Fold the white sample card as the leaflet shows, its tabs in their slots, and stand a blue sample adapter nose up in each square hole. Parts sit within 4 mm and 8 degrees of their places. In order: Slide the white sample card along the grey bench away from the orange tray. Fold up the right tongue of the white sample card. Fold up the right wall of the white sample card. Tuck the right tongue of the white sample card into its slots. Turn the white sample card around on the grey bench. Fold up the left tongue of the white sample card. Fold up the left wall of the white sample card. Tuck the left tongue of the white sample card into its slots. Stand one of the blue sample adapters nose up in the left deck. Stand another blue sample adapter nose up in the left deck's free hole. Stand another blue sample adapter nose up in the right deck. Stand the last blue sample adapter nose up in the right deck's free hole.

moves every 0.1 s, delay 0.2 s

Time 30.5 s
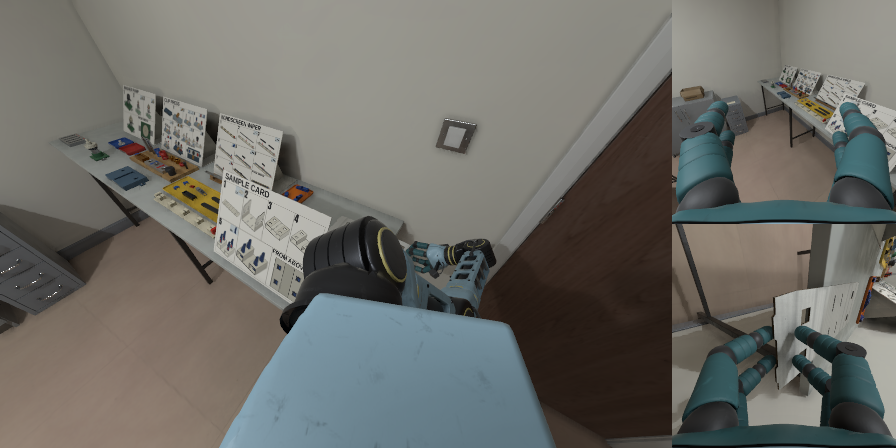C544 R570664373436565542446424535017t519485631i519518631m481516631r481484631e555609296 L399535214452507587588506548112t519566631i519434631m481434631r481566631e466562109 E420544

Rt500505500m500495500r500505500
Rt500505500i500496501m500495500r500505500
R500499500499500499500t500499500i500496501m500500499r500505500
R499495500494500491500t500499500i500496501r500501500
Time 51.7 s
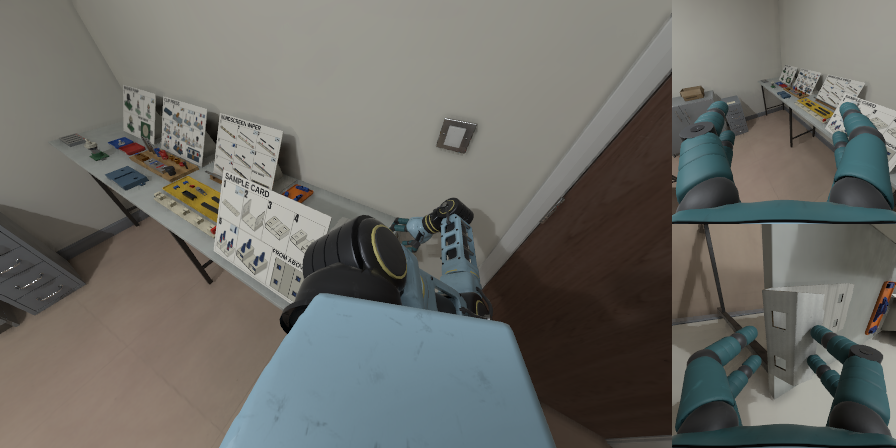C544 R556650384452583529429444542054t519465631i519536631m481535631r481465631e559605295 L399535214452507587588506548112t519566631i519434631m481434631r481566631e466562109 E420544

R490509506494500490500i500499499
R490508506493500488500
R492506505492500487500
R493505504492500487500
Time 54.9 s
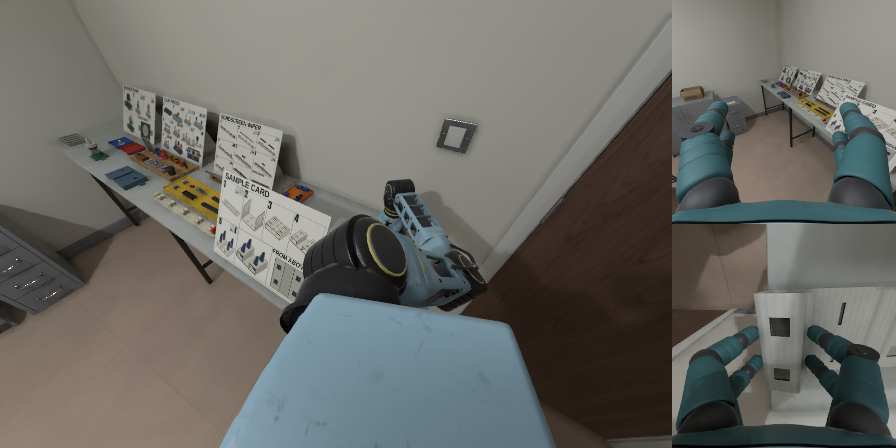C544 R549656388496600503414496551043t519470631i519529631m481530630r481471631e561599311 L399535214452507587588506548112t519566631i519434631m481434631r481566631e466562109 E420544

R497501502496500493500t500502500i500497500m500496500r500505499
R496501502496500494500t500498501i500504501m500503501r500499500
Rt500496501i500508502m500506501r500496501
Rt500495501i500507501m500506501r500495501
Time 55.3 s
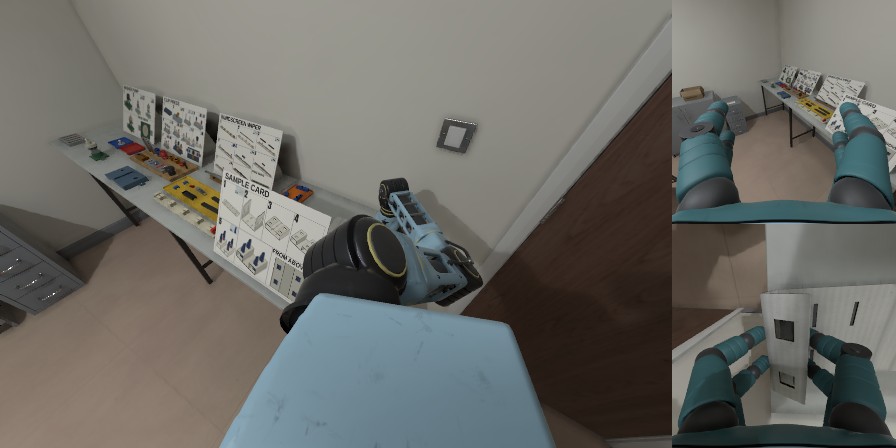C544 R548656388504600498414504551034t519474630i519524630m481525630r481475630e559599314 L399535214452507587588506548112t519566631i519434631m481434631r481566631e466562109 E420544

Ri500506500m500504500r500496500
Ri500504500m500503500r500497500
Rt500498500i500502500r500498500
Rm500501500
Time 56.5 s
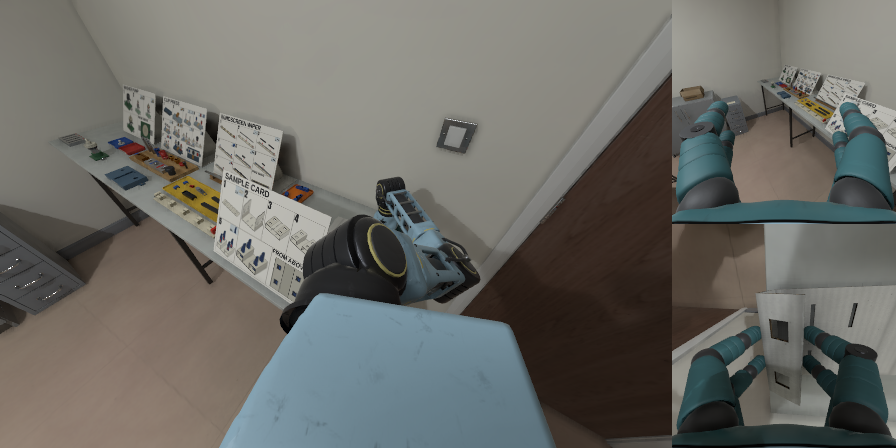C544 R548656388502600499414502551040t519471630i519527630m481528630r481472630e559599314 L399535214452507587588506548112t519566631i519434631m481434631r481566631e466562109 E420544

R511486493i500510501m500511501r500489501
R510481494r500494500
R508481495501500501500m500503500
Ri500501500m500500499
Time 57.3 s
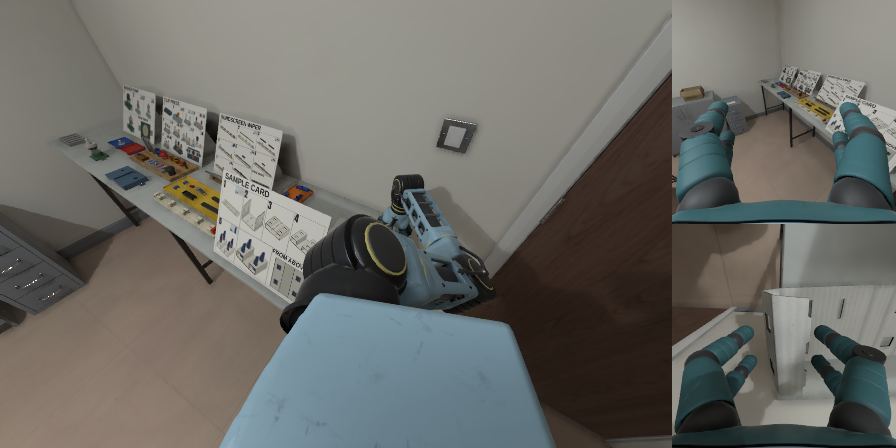C544 R552650386494600504413493549062t519461631i519539631m481540631r481461631e563598308 L399535214452507587588506548112t519566631i519434631m481434631r481566631e466562109 E420544

hold
R499494501503499505500t500505500i500495500m500495500r500505500
R498490501506498511500
R500487500509498517500m500495500
R504487498512499521500t500507499i500490499m500489499r500510499
R510491495513500523500t500501500i500499500m500499500r500501500
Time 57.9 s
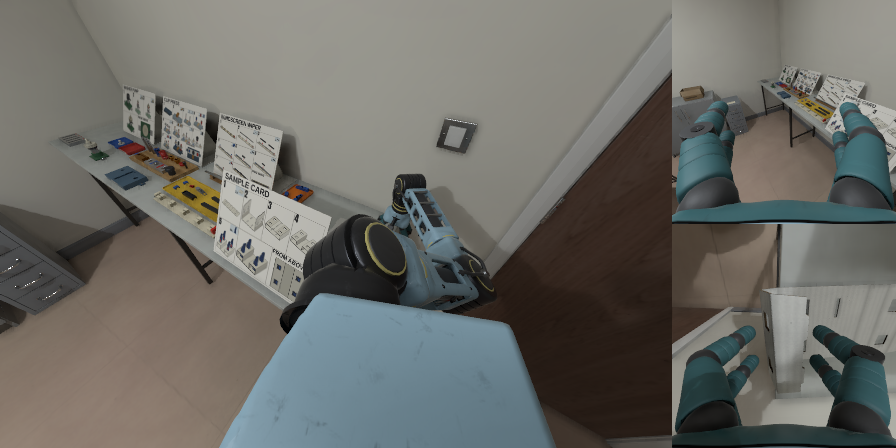C544 R551648386488599507413486548055t519465631i519536631m481536631r481464631e563599306 L399535214452507587588506548112t519566631i519434631m481434631r481566631e466562109 E420544

R514496492513500523500
R516502491511500520500i500503500m500503500r500497500
R516507491509500517500
R512509493507500512500
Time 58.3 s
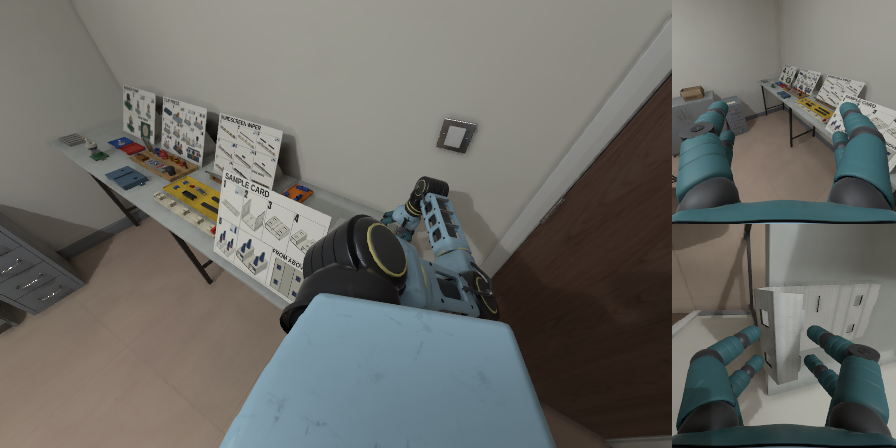C544 R554645385462590521421457543050t519467631i519533631m481533631r481467631e562602299 L399535214452507587588506548112t519566631i519434631m481434631r481566631e466562109 E420544

R506509496505500508500
R502508499
R500506500
R496505502500500499500
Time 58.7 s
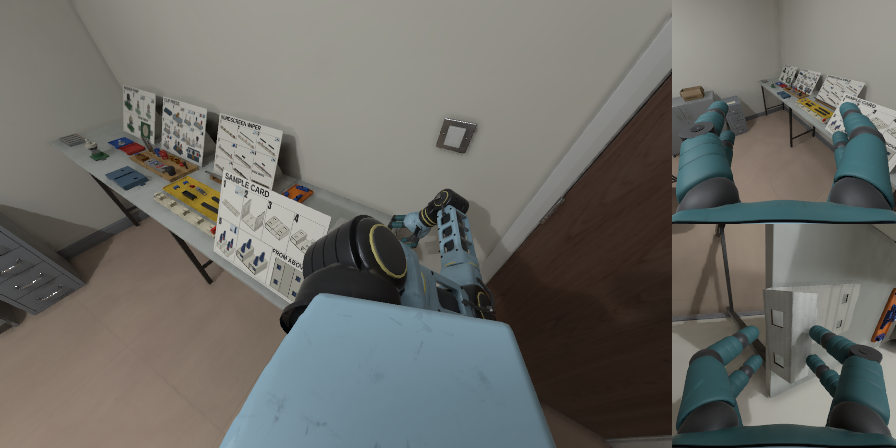C544 R557647383453584526426446540051t519467631i519534631m481534631r481466631e560604296 L399535214452507587588506548112t519566631i519434631m481434631r481566631e466562109 E420544

R493505504499500498500
R490507505498500497500
R489509506497500496500
R488512506497500495500e495504507
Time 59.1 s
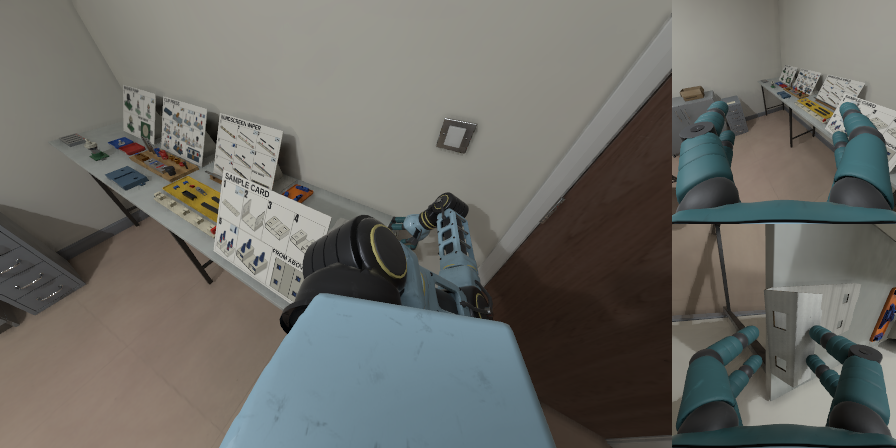C544 R556649384453584526426446540051t519467631i519534631m481534631r481466631e560604297 L399535214452507587588506548112t519566631i519434631m481434631r481566631e466562109 E420544

R489512506497500494500e494504507
R492509505
hold
hold
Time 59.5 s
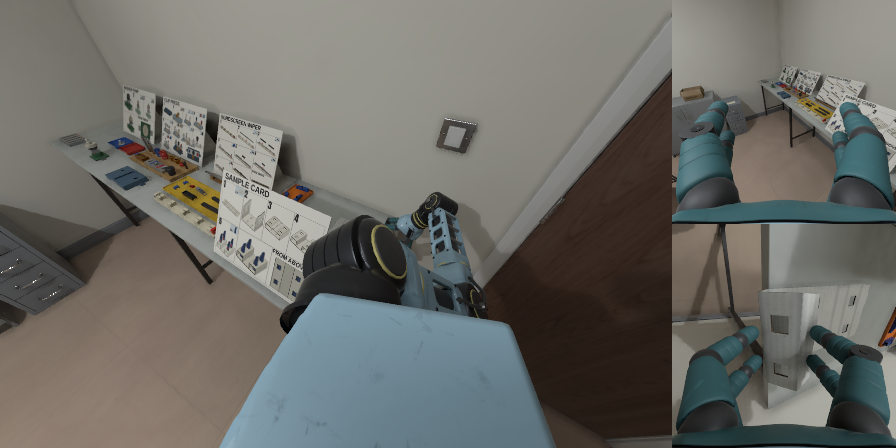C544 R552653386458588523423452542052t519467631i519534631m481534631r481466631e559605299 L399535214452507587588506548112t519566631i519434631m481434631r481566631e466562109 E420544

hold
hold
Ri500499500
R500501500
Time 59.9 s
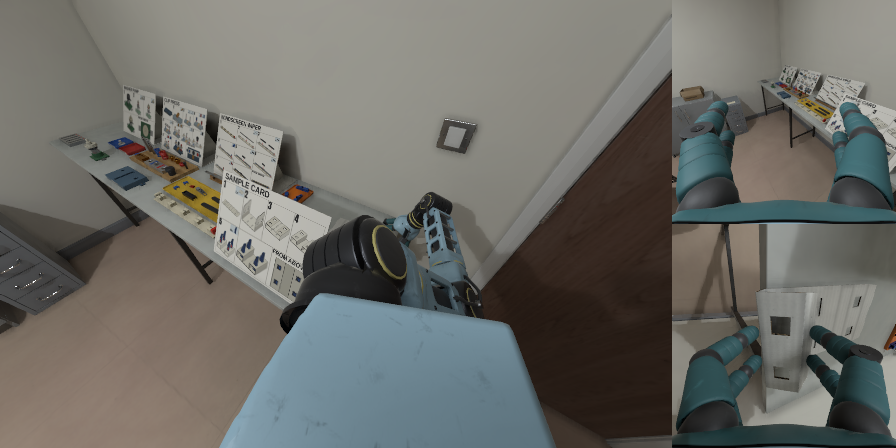C544 R552654386459588523422453542052t519467631i519534631m481534631r481466631e558606300 L399535214452507587588506548112t519566631i519434631m481434631r481566631e466562109 E420544

hold
hold
R499502501498500497500r500501500
R498503501496500493500t500505499i500492499m500492499r500508499
R495503503493500486500t500506499i500490499m500491499r500510499
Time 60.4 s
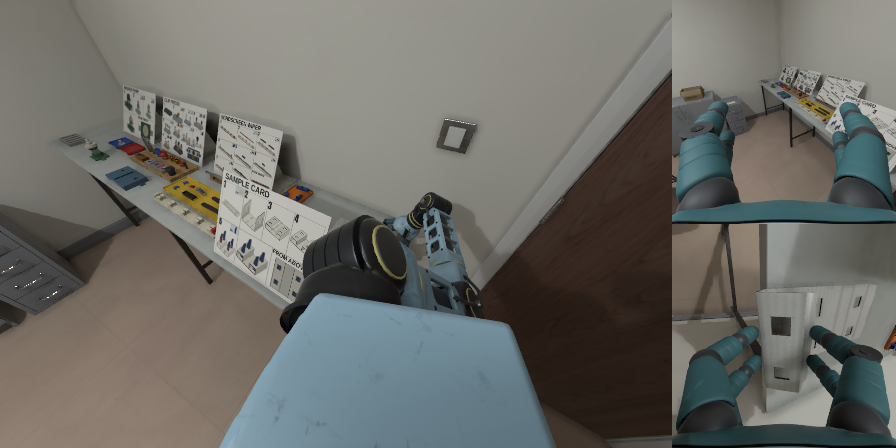C544 R551654387460589522422454542051t519467631i519534631m481534631r481466631e558606300 L399535214452507587588506548112t519566631i519434631m481434631r481566631e466562109 E420544

R493503504490500481500t500506499m500491499
R491503505488500478500t500506500i500491499m500491499r500509499
R492503505487500477500t500506499i500492498m500491498r500509498
R492503504488501478500t500503500i500496500m500495500r500506499
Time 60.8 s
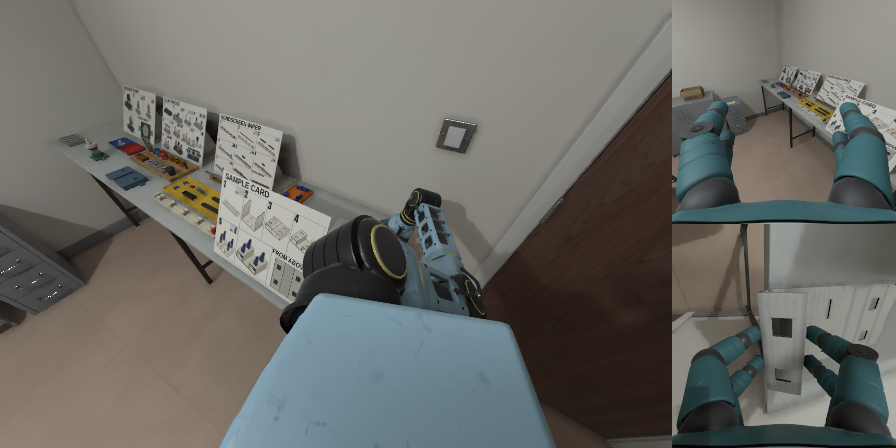C544 R550656387478597512415475546039t519472631i519528631m481528630r481472631e559603304 L399535214452507587588506548112t519566631i519434631m481434631r481566631e466562109 E420544

R493502504490500480500t500501500i500499500m500499500r500502499
R495502503492500484500t500499500i500502500m500501500r500500499
R496502502494500488500t500498500i500502500m500502500r500499500
Ri500502500r500499500
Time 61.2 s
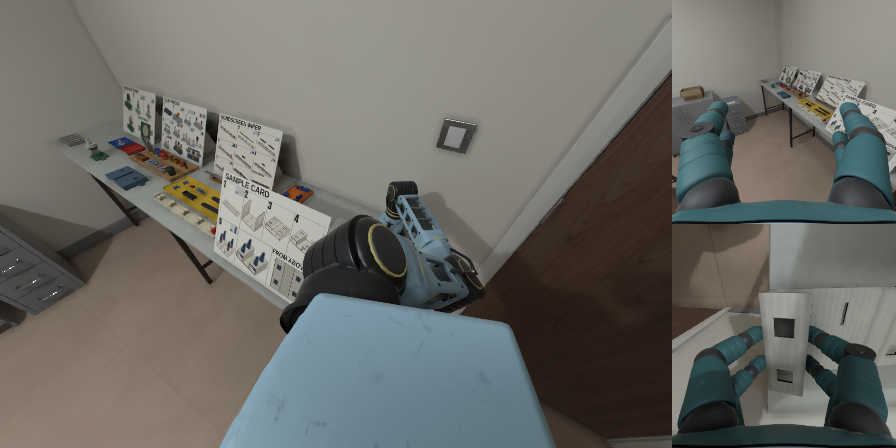C544 R548656388497600502412496548039t519472631i519527631m481528631r481472630e560600311 L399535214452507587588506548112t519566631i519434631m481434631r481566631e466562109 E420544

R499500500498500496500t500499500m500501500r500499500
R500500500i500501500r500499500
Rt500499500i500501500m500501500
hold
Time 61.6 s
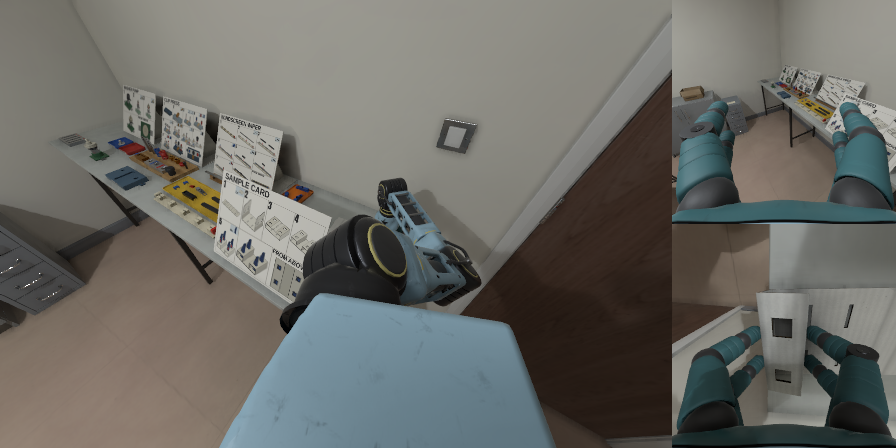C544 R548657388503600499412503548043t519470631i519530631m481530631r481470630e559599314 L399535214452507587588506548112t519566631i519434631m481434631r481566631e466562109 E420544

hold
hold
hold
hold
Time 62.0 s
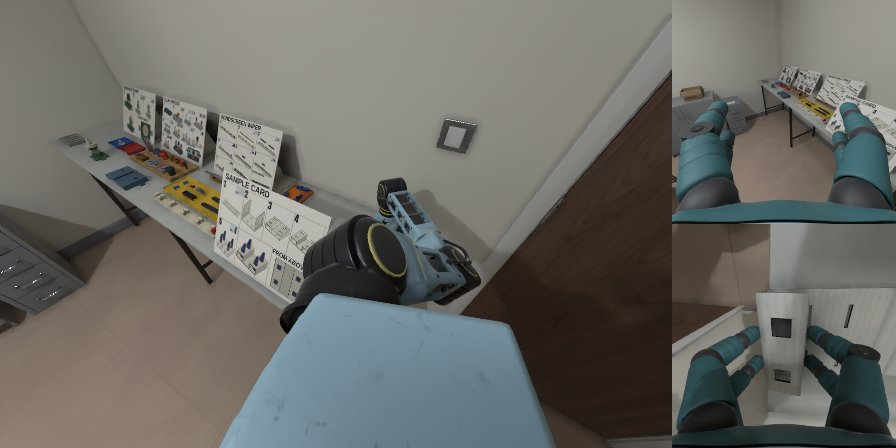C544 R548657389503600499412503548045t519469631i519531631m481531630r481470631e559599314 L399535214452507587588506548112t519566631i519434631m481434631r481566631e466562109 E420544

R498501500500500501500
R497502501501500502500
R495503502501500503500
R494503503502500503500t500501500i500499500m500498500r500502500
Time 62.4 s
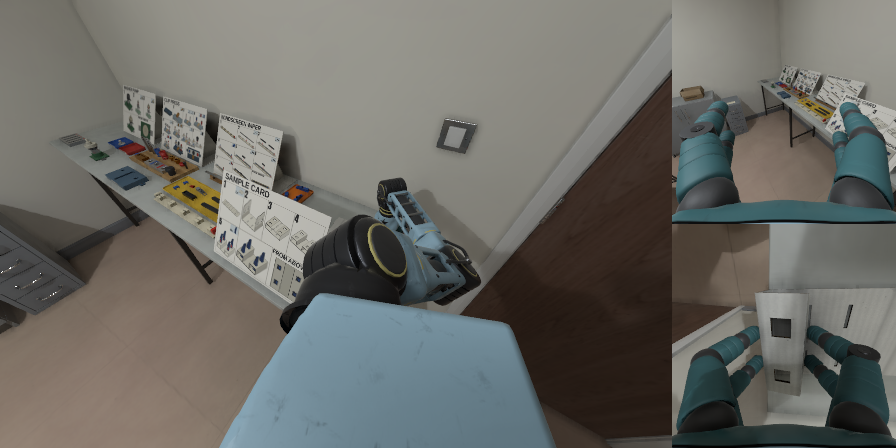C544 R547657389502600499412503548045t519469631i519531631m481531630r481469631e559599314 L399535214452507587588506548112t519566631i519434631m481434631r481566631e466562109 E420544

Rt500502500i500498500
Ri500497500m500497500r500503500
hold
Ri500499500m500498500r500502500
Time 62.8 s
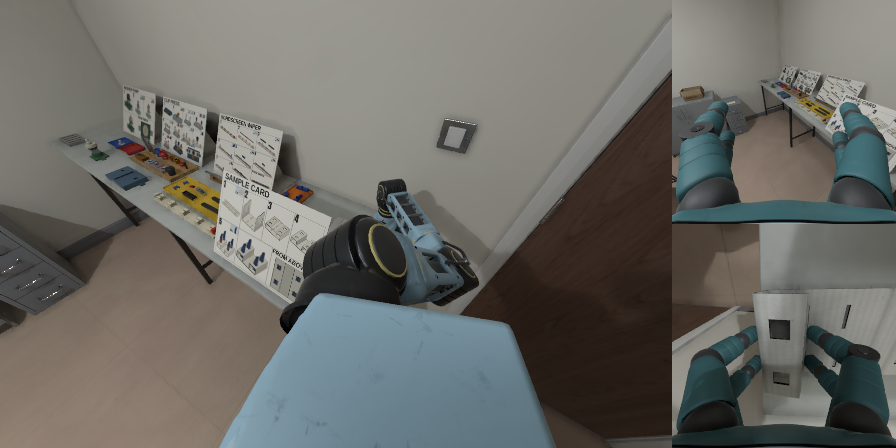C544 R546658389500600501412500548044t519470631i519530631m481530631r481470631e558600314 L399535214452507587588506548112t519566631i519434631m481434631r481566631e466562109 E420544

R500501500t500501500m500499500r500501500
Rm500500501
R500500500500500501500t499500500i500501500m500500501
R503498498501500503500t499500500i500500501m500499500r500501500
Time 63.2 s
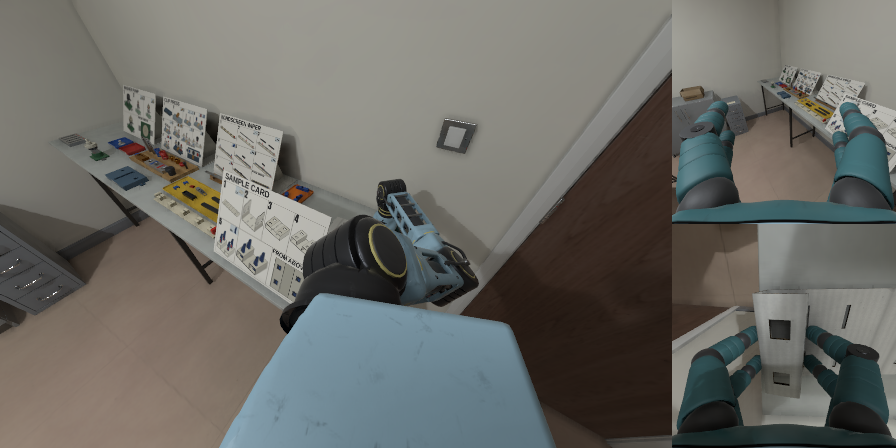C544 R546658390500600501412499548044t519470631i519530631m481530631r481470631e558600314 L399535214452507587588506548112t519566631i519434631m481434631r481566631e466562109 E420544

R506495497502500505500t500499500i500501500m500501499r500499500
R509491495503500505500t501497500i500503500m500503499r500496500
R509486495503500506500t501494500i500505500m500505500r500494500
R509480495503500506500t500491500i500509500m500509500r500490500
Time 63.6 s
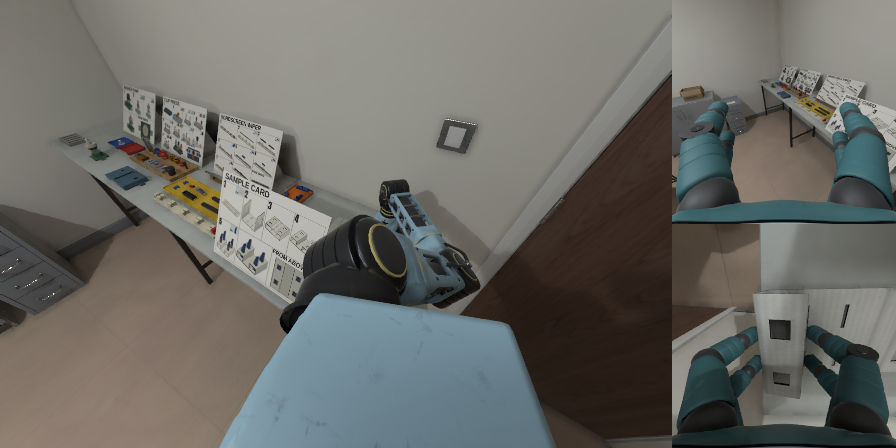C544 R547657389496600502412495548046t519469631i519531631m481531631r481469631e559600312 L399535214452507587588506548112t519566631i519434631m481434631r481566631e466562109 E420544

R507477495503500505500t500493500i500509500r500493500
R505482497t500496500i500505500m500505500r500496500
R503490498501500502500
hold
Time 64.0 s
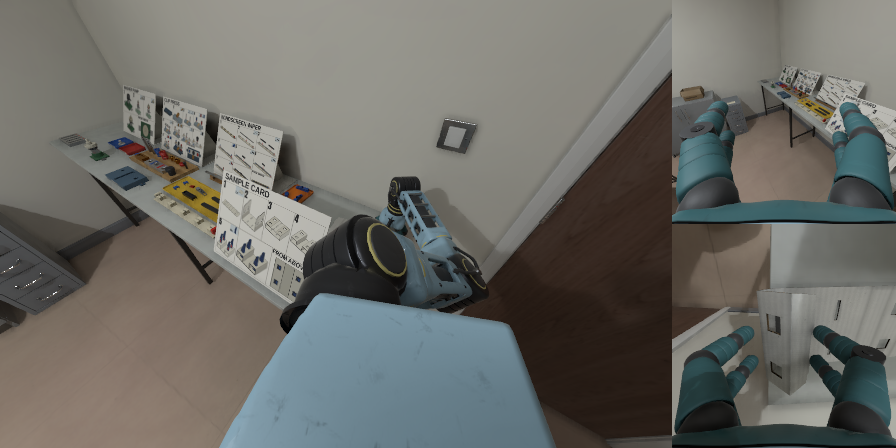C544 R549650388490599506413489547063t519461631i519540631m481539631r481461631e561599309 L399535214452507587588506548112t519566631i519434631m481434631r481566631e466562109 E420544

Ri500499500
R500499500
hold
hold
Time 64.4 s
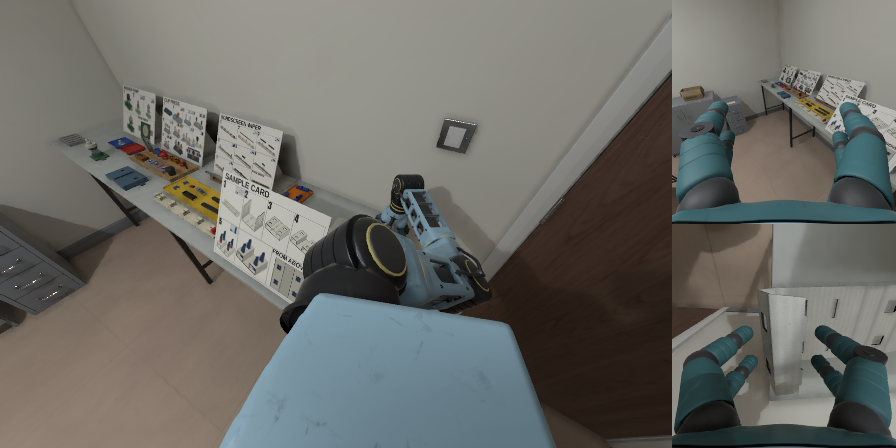C544 R550650387489599506413488547063t519461631i519540631m481540631r481461631e562599308 L399535214452507587588506548112t519566631i519434631m481434631r481566631e466562109 E420544

hold
hold
R500499500
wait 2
R499495500503500505500t500505500i500495500m500495500r500505500
R499491500506500511500
R502489499510500517500t500505500i500495500m500495500r500505500
R506489496512500521500t500503500i500495500m500495500r500505500e496513479
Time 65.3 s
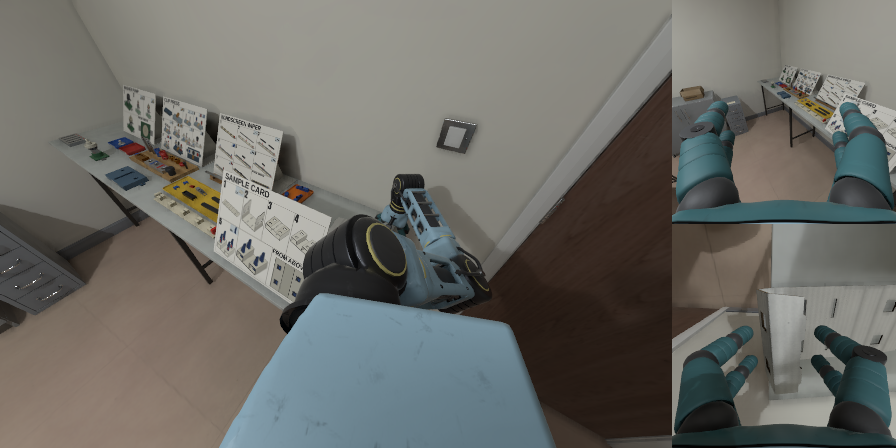C544 R549649388487599507413485547059t519463631i519538631m481538631r481462631e562600307 L399535214452507587588506548112t519566631i519434631m481434631r481566631e466562109 E420544

R512493493513500523500t500511499i500484498m500484498r500516498
R516497491512500523500t500504500i500494500m500494500r500506500
R519504489511500520500t500499500i500502500m500501500r500498500
R520509489510500517500
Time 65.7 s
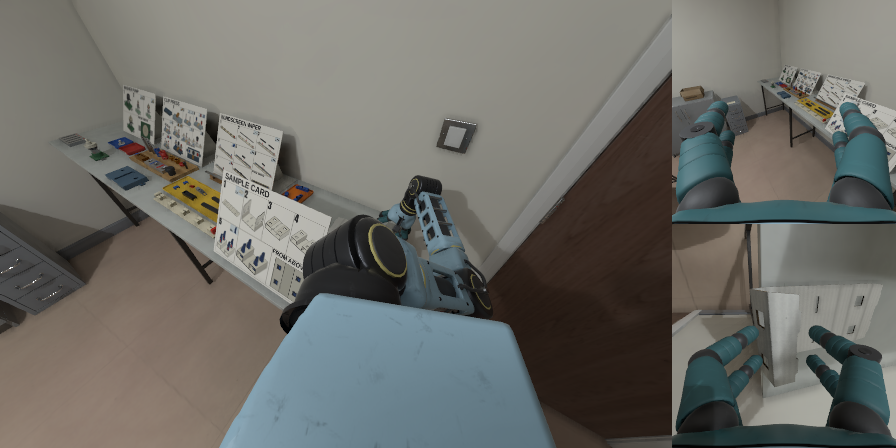C544 R551645387466592519419461544041t519470631i519528631m481528630r481472630e560603301 L399535214452507587588506548112t519566631i519434631m481434631r481566631e466562109 E420544

R515512492508500513500
R509511495505500509500
R503509498503500506500
R500506500501500502500
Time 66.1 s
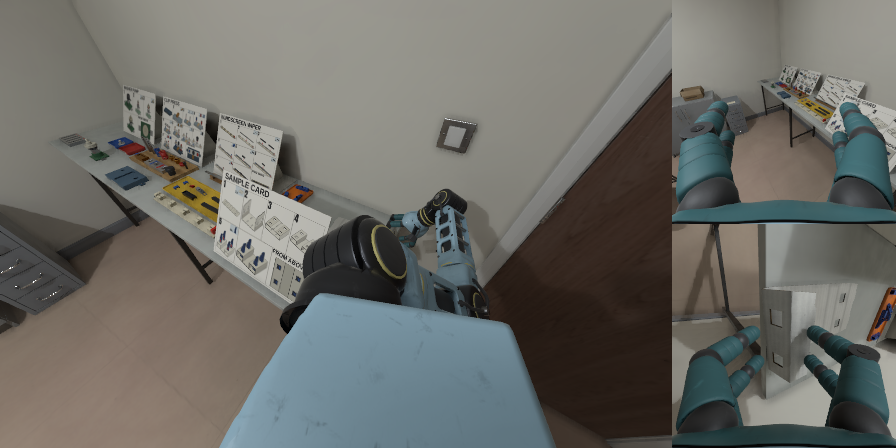C544 R556648384449581528428442538049t519467631i519533631m481532631r481468631e559605297 L399535214452507587588506547112t519566631i519434631m481434631r481566631e466562109 E420544

R497504502499500498500
R495503503497500494500
R493503503495500491500
R492504504495500490500
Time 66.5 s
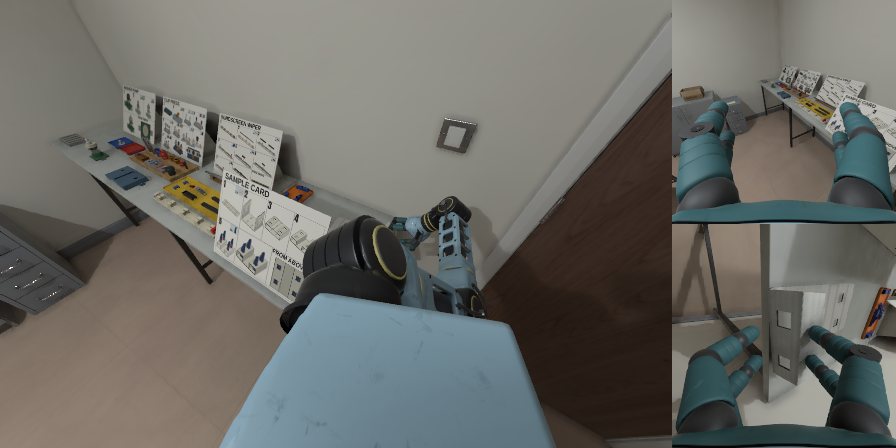C544 R555650384449581528428442538050t519467631i519533631m481533631r481467631e558606297 L399535214452507587588506548112t519566631i519434631m481434631r481566631e466562109 E420544

R492506504497500494500
R492508504499500499500
R492509504501500503500
R492509504502500505500i500499500
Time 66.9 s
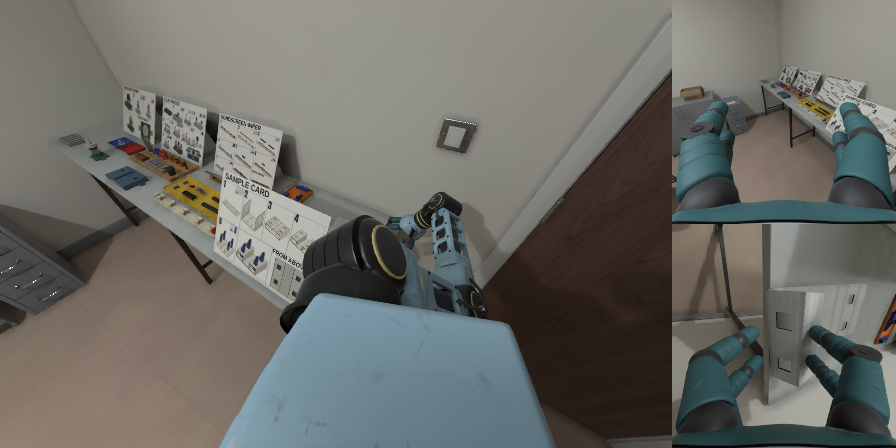C544 R554651385455586525424449540050t519467631i519534631m481533631r481467631e559605298 L399535214452507587588506548112t519566631i519434631m481434631r481566631e466562109 E420544

R495507503m500501500
R497504502m500501501
hold
Rm500500501
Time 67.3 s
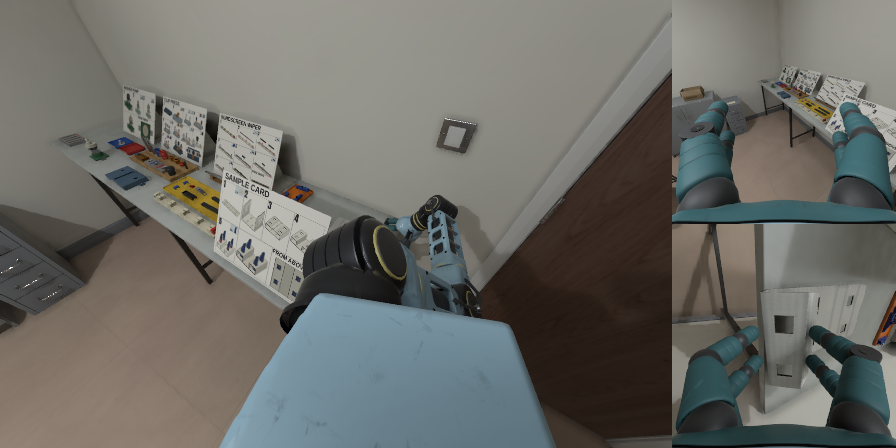C544 R551654387451583526427445540050t519467631i519534631m481534631r481467631e557607299 L399535214452507587588506548112t519566631i519434631m481434631r481566631e466562109 E420544

Rm500499500
hold
R500500500500500499500
R498500501497500494500t500506499i500491499m500491498r500509499
R496501502494500487500m500490498
